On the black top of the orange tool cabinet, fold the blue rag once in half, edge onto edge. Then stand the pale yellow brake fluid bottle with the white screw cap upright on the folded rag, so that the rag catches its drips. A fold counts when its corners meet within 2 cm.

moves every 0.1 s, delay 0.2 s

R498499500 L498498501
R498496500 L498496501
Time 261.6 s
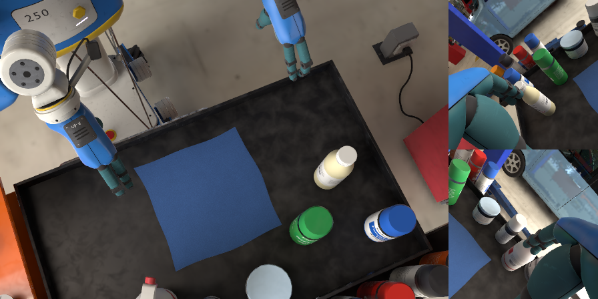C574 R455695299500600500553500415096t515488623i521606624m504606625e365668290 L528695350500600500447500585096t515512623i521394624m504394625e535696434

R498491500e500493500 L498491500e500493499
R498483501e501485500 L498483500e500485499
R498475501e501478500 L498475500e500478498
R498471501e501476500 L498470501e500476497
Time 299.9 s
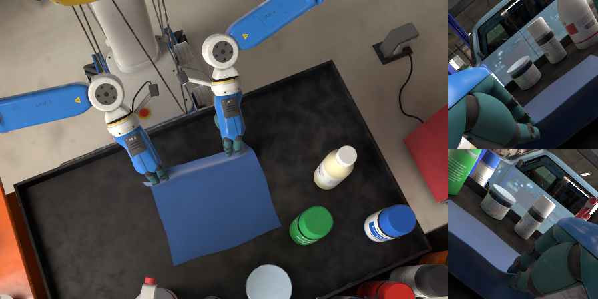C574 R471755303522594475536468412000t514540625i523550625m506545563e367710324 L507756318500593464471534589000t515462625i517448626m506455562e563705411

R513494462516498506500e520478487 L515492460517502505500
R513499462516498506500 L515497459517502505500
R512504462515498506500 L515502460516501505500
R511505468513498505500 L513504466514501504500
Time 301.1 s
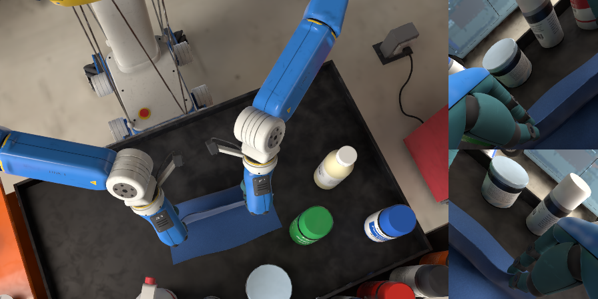C574 R480754278507599513542509409000t514541625i523550626m506545563e385696315 L517755291488599506474491596000t515462625i517448626m506455562e554689386

hold
hold
hold
hold
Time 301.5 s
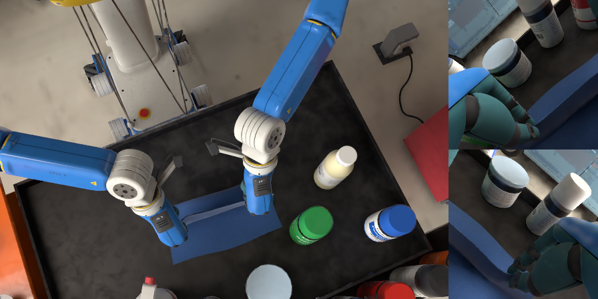C574 R480755277507599513542509409000t514541625i523550626m506545563e385696315 L517755291488599506474491596000t515462625i517448626m506455562e554689386

hold
hold
hold
hold
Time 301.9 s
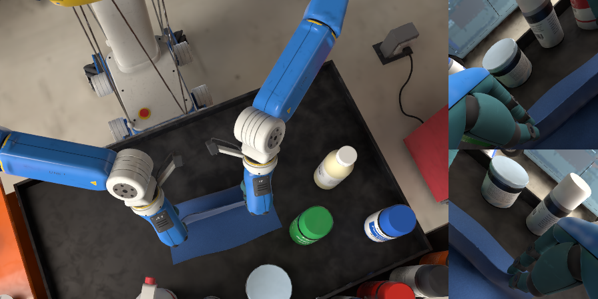C574 R480755277507599513542509409000t514541625i523550626m506545563e385696315 L517755291488599506474491596000t515462625i517448626m506455562e554689386

R501506493503500502500 L503504493503500501500
R504512486506500504500 L506511485506501502500
R506519479509499505500 L509517476509501503500
R507522476511499505500 L511520473511501503500
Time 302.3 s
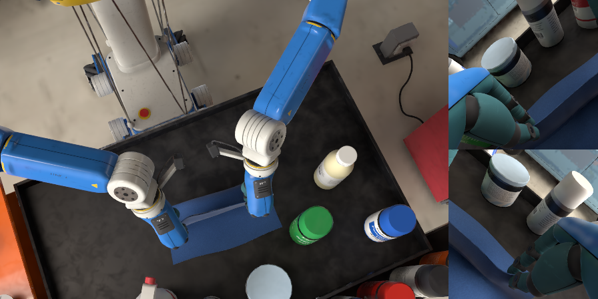C574 R481756276505599515541512410000t514541625i523550626m506545563e386697315 L517756289487599508474489596000t515462625i517448626m506455562e553689385

R507522477510499504500 L510520475511501502500
R506520482509499504500 L508519480509501502500
R503517487507499504500 L506517486508501502500
R502514491506499503500 L505514490507500502500
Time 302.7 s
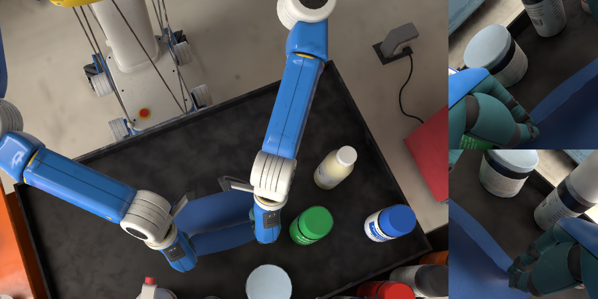C574 R484764268499596529541527413000t514541625i523550626m506545563e399698316 L521764280483596523476474594000t515462625i517448626m506455562e541692374

R500509495 L503509496
L501503500
hold
hold
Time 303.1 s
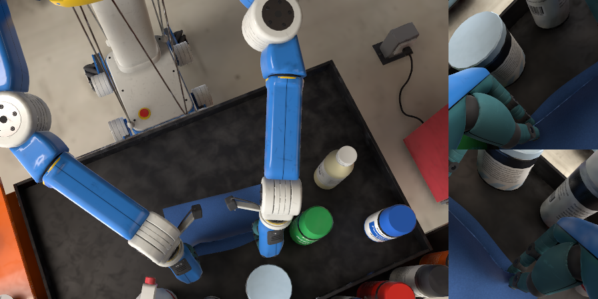C574 R485769264496593536541534416000t514541625i523550626m506545563e411699318 L522769276481593530477466591000t515462625i517448626m506455562e525695365

hold
hold
Rt502510496i496490496m500499502 Lt501487495i502511496m500501502
Rt502498499i495502499m500499507 Lt500499498i500498499m500502507
Rt502489500i494513500m500499507 Lt500509499i499488500m500501507
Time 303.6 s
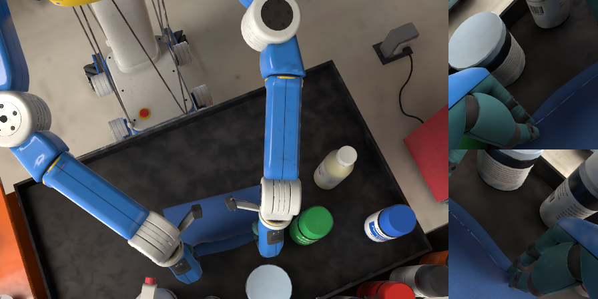C574 R485769264496593536541534415000t514541625i523550626m506545563e411699318 L522769276481593530477466591000t515462625i517448626m506455562e525695365

Rt504488500i497519501m500500506 Lt500511499i498483500m500502508
Rt502489499i497518499m500500506 L499498503500501500500t499511500i498487499m500500503
Rt500495500i498507499m500499504 Lt500505500i499494500m500500502
Ri499500499m500500502 L499498502500500500500i499500500m500500502
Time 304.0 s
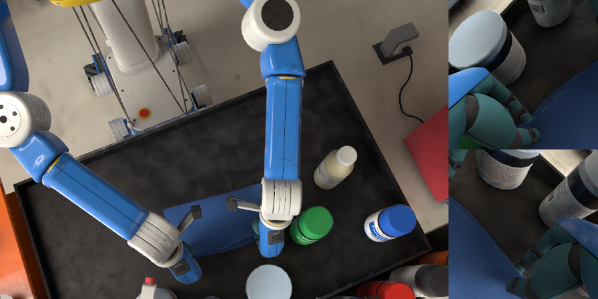C574 R485769264496593536541534415004t515532625i516560626m506544570e411699318 L523769276481594530477466591005t515468624i516439626m506457570e525695365

Rm500500501 L499498502i500501500m500500502
Li500501500
Lm500499501
Lm500499501
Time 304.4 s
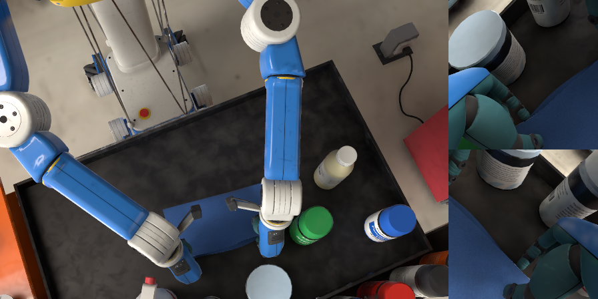C574 R485769264496593535541534415013t515527625i515567625m506543573e411699318 L523770276481593530477466591013t515473624i515433626m506457573e524695365

hold
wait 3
R499498502 L499497504
hold
R499498502 L499498504
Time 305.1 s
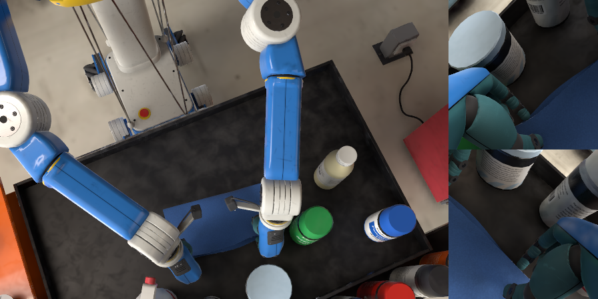C574 R485770264496593535541534415013t515527625i515567625m506543574e411699318 L522769276481593530477466591013t515473624i515433626m506456574e524695365

hold
hold
hold
hold
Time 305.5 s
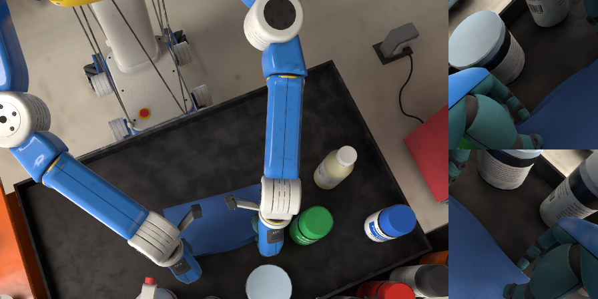C574 R485769264496593535541534415013t515527625i515567625m506543574e411699318 L522769276481593530477466591013t515473624i515433626m506456574e526695365

R500498501 L500498501
R502497496499500500500 L501497496499500500500
R504494491497500499500 L502494492497500499500
R504487489494501497500 L503488491494499498500
R501479491490501496500 L504481492491499497500
R494472499488501495500e465491489 L503474499489499497500
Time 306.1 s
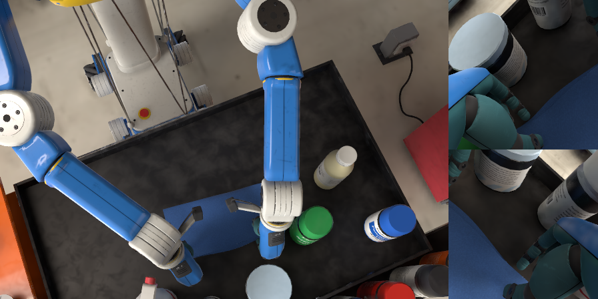C574 R486769262496594534541533415013t515527625i515567625m506543574e413699319 L523769274481594529477467592013t515473624i515433626m506456574e522695364

R487470508488501493500 L500469507488499497500e545486522
R476470517488501492500 L498467520488499499500e552482532
R466472524489500491500 L496467530487500501500
R460474528490500491500 L494467538487500503500
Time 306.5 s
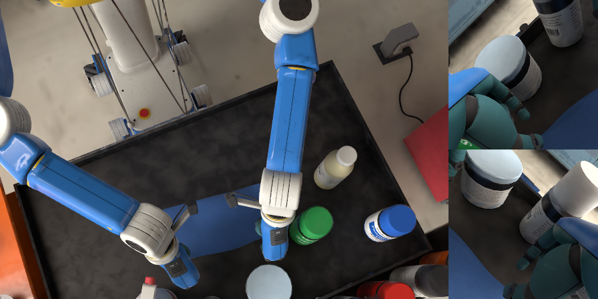C574 R484760260503598520542517411013t515527625i515567625m506543574e401696315 L524761272485598516475481595013t515473624i515433626m506456574e535692370

R459475530490500491500 L494467541488501503500
R460475530490500492500 L494468541489501503500
R461475528490499492500 L495469539489501503500
R461476526491499492500 L495470537489500503500
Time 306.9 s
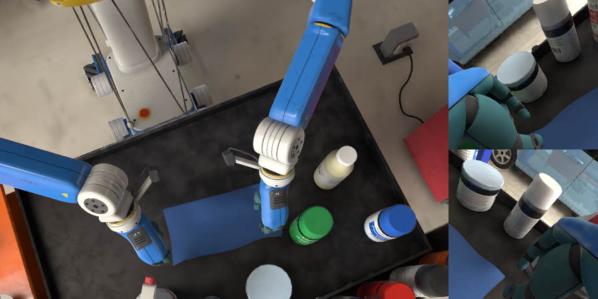C574 R471750269515599505542498409013t515527625i515567625m506543574e373694316 L523748284484599498475498597013t515473624i515433626m506456574e555685386

R463478525491500492500 L496471535490500503500
R470482522493500494500e463489519 L496476529492500502500
R479486517495500496500 L497483521494501502500
R488492509497500498500 L498491512496501501500
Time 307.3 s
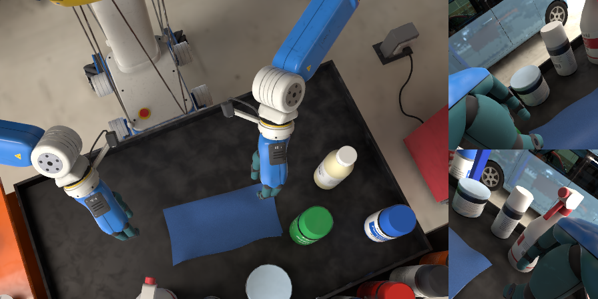C574 R456741279526596491541481411013t515527625i515567625m506543574e351691324 L521737298480597483475512596013t515473624i515433626m506456574e566682403

hold
hold
hold
hold
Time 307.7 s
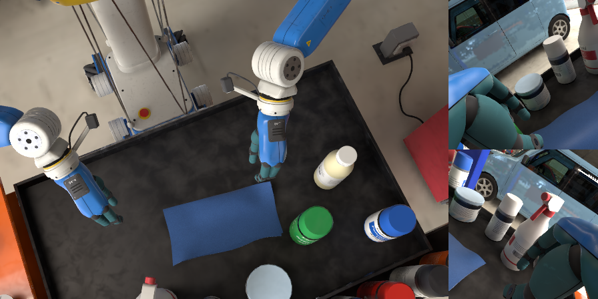C574 R450737283530594486540475412013t515527625i515567625m506543574e344688328 L520732304479595477475517595013t515473624i515433626m506456574e568681409

hold
hold
L500499501
L501499500
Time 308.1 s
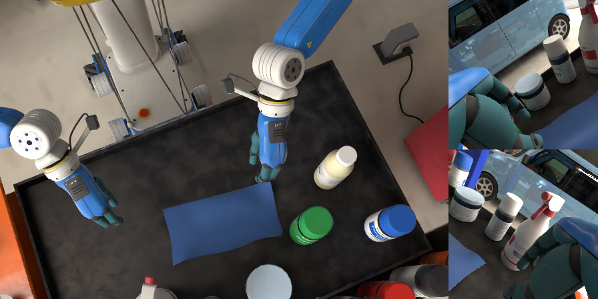C574 R450737283530595487540475412013t515527625i515567625m506543574e344688328 L520732303479595477475517595013t515473624i515433626m506456574e568681409

hold
hold
hold
Li500499500
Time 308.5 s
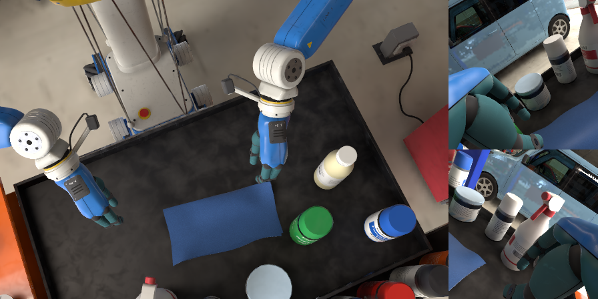C574 R450737283530595487540475412013t515527625i515567625m506543574e344688328 L520732303479595477475517595013t515473624i515433626m506456574e568681409

Lt500507502i500491502m499499506
Lt499520502i501480502m498493527
Lt500532500i504468499m498467546
Lt500532497i505473497m497443542
Li505481497m497447523
Lm501470505
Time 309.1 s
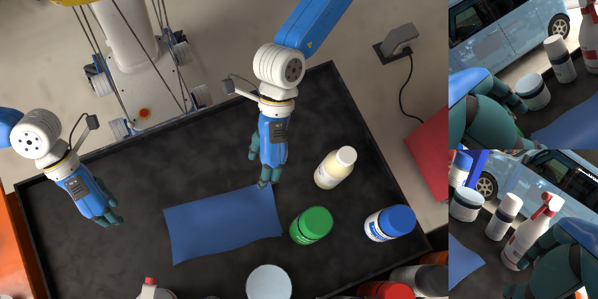C574 R450737283530595487540475412013t515527625i515567625m506543574e344688328 L520732303479595477475517595044t515491626i516413628m505449602e568681409

Lm502487500
Lm502494500
hold
Lt500498501i500502501m500500499
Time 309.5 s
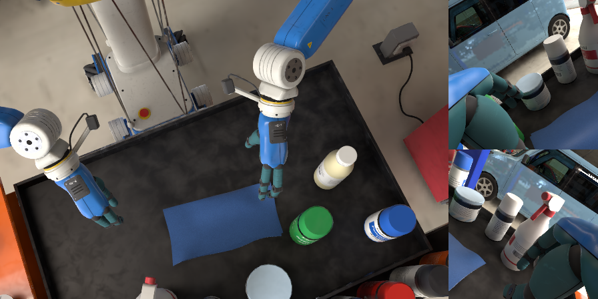C574 R450737283530595487540475412013t515527625i515567625m506543574e344688328 L520732303479595477475517595096t515512623i521394624m503397625e568681409

L503493502500500501500t500492501i500508501m500505499
L508485503500500503500i500507501m500505500
L516473504500500505500i500503500m500506500e505479511
L523463505500500507500m500505500
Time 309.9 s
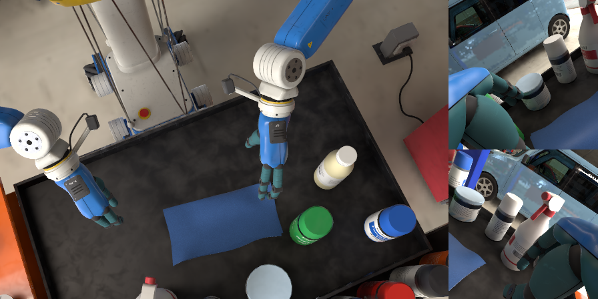C574 R450737283530595487540475412013t515527625i515567625m506543574e344688328 L521732303478595478475517595096t515509624i521397625m504396625e568681409

L529455505500500509500i500496498
L532452506500501510500i500496498
L538457507500501510500i500496498
L545466508500501511500
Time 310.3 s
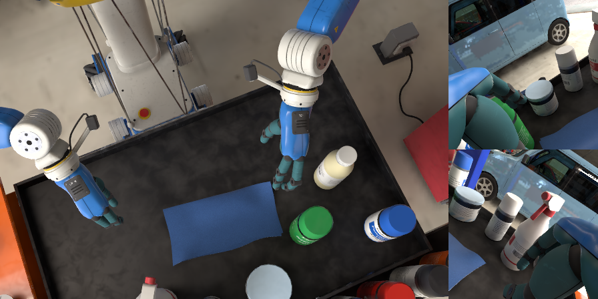C574 R450737283530595487540475412013t515527625i515567625m506543574e344688328 L528719304470593478474515595085t515504624i521405627m504402625e570672416

L552478509500501512500i500497498
L556489510500501511500
L558495510500501511500i501496498
L558498511500501511500i501496498
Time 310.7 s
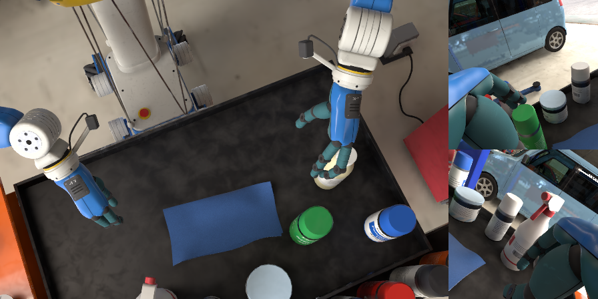C574 R450737283530595487540475412013t515527625i515567625m506543574e344688328 L545705307457587478473511596085t515504624i521405627m504403625e572668424

L558499511500501511500
L556501510500501511500i500496498e498515488
L550510509500501511500i500496498e497517480
L543522507500501510500i500496498e494521477
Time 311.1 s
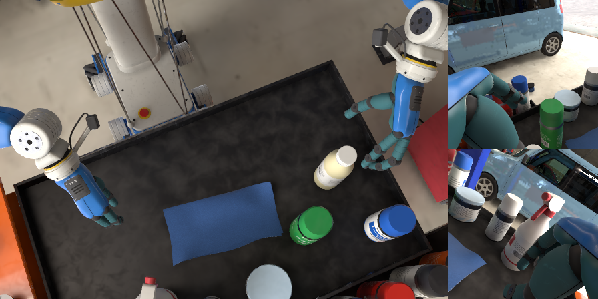C574 R450737283530595487540475412013t515527625i515567625m506543574e344688328 L568704311444580479473507596085t515504624i521406628m504403625e572674425

L529535505500500508500i500496498e494524479
L515543503500500507500i500496498e494524481
L504546502500500506500i500495498e493527485
L500547501501500505500i500496498e491527484
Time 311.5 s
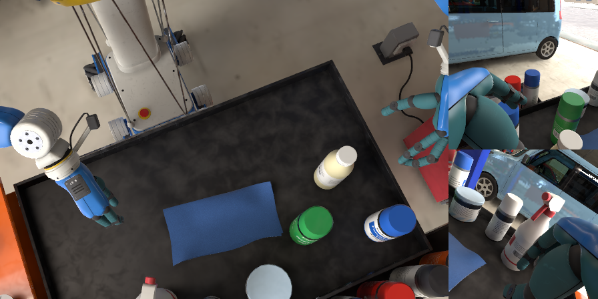C574 R450737283530595487540475412013t515527625i515567625m506543574e344688328 L585712313433571480474503596085t515504624i521406628m504403625e571681418

L499540501500500504500i500496498e491523484
L499531501500500503500
L499519501500500502500i501495498
L498507501i501496498
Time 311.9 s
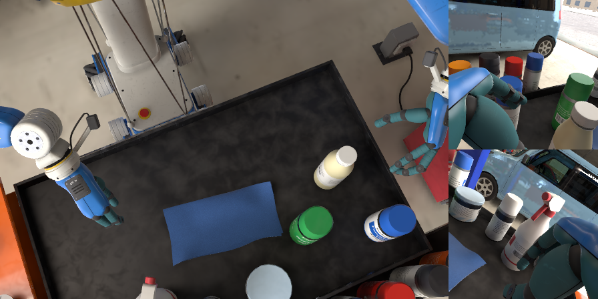C574 R450737283530595487540475412013t515527625i515567625m506543574e344688328 L587730314427566480474501597084t515504624i521406628m504403625e568691413

Li501495498
Li500495498
Li500496498
Li500496498
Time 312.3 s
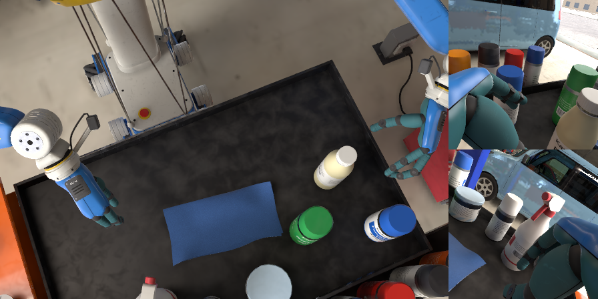C574 R450737283530595487540475412013t515527625i515567625m506543574e344688328 L586735314426564480474500597084t515504624i521406628m504403625e566694411

Li500496498
L498498500i500496498
L498498500i500496498
Li500495498
Li500496498
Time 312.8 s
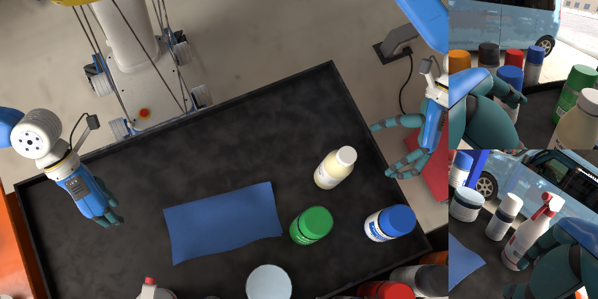C574 R450737283530595487540475412013t515527625i515567625m506543574e344688328 L586735313426564480474500597084t515504624i521406628m504403625e567694411

Li500495498
Li500496498
L497499500i501495498
L490503499i501496498
L482508497i501495498
L475512496i500496498
L472514495i500496498
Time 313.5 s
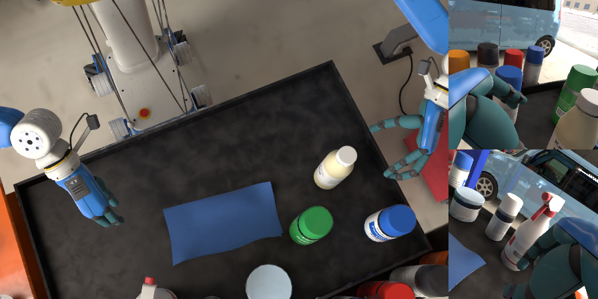C574 R450737283530595487540475412013t515527625i515567625m506543574e344688328 L585736313426564480474500597085t515504624i521406628m504403625e567694411

L471514495i500496498
L473511495i500496498
L477507495i500496498
L480505496i500495498e500501501
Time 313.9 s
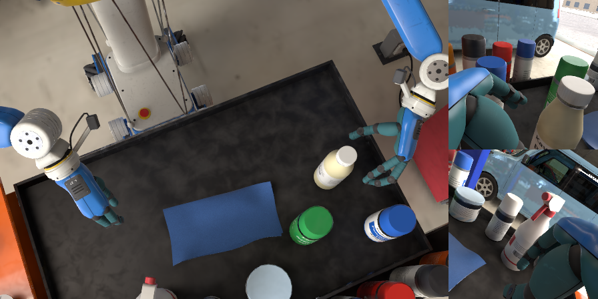C574 R450737283530595487540475412013t515527625i515567625m506543574e344688328 L575741311426564480474500597085t515504624i521406628m504403625e567698415

L482503497i500496498
L485502497i500496498
L491501499i500496498
L496499500
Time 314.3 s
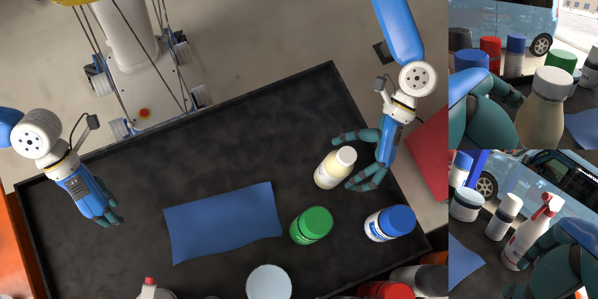C574 R450737283530595487540475412013t515527625i515567625m506543574e344688328 L567744309426564480474500597085t515504624i521406628m504403625e567699417

Li501495498
Li501496498
Lt500498500i500495498m500502500
Lt500493501i500494498m500506501
hold
Lt500494500i500495498m500505500
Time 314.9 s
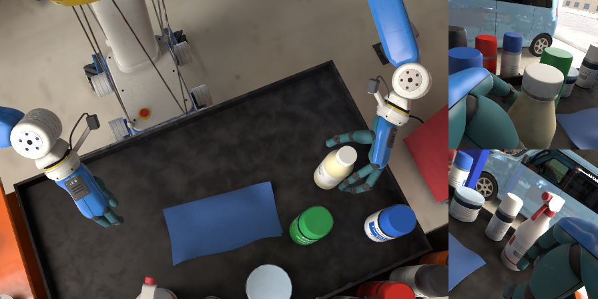C574 R450737283530595487540475412013t515527625i515567625m506543574e344688328 L565745308426564480474500597084t515504624i521406628m504403625e567699417

Lt500496500m500505500
Lt500497500i500496498m500505500
Lt500496500i500491498m500505500
Lt500496500m500505500
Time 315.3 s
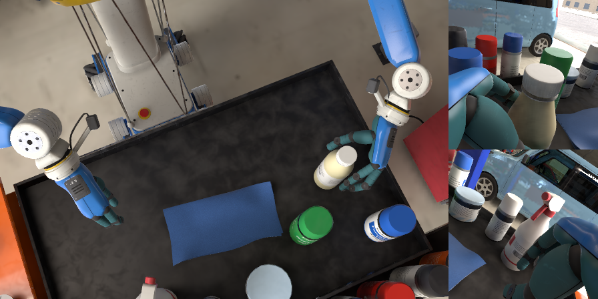C574 R450737283530595487540475412013t515527625i515567625m506543574e344688328 L565745308426564480474500597074t515496624i521405627m504410625e567699417

Lm500505500
Lt500496500m500505500
Lm500505500
Lt500497500m500505500
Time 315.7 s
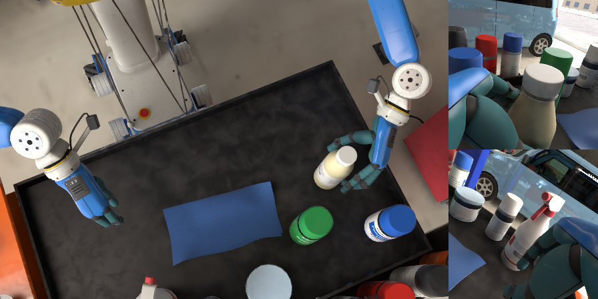C574 R450737283530595487540475412013t515527625i515567625m506543574e344688328 L565745308426564480474500597070t515492625i521399626m504416626e567699417

Lt500499500i500499500m500501500
Lt501489499i500505501m500503499
Lt501479498i500512503m500507498
Lt501474496i500516503m500509498
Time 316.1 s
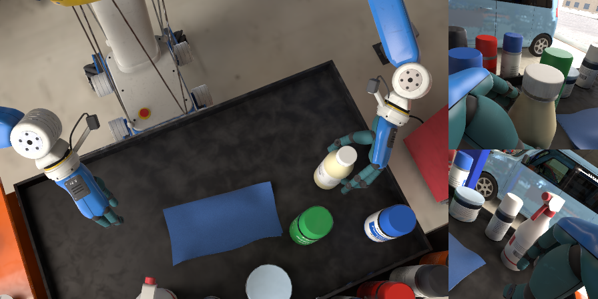C574 R450737283530595487540475412013t515527625i515567625m506543574e344688328 L565745308426564480474500597067t515491625i521398625m504419626e567699417

Lt501478496m500511497
Lt500479496i500510501m500517497
Li500507500m500519496
Lt499479495m501520496
